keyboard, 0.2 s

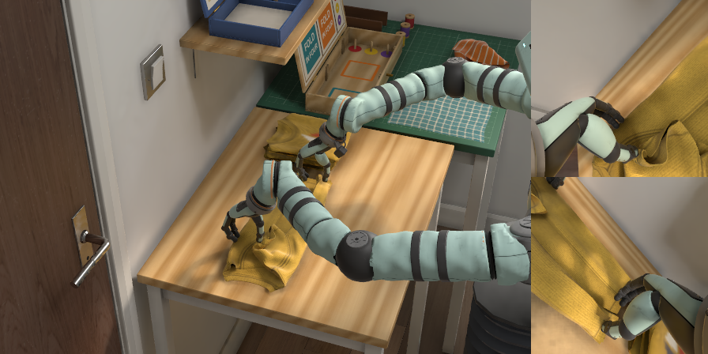R 102 1242 1608, 14 99 -5, -93 14 35, 36, tips 13 15 104, 18 64 105, 3 64 105. L -56 1233 1386, 11 99 -4, 93 -12 -34, 40, tips 13 -13 105, 18 -66 105, 3 -66 106. Base. Camera 1268, -1 61 79, 100 1 0

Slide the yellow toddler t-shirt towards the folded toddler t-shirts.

R> a14 w6 j1 L> a11 w5 j1
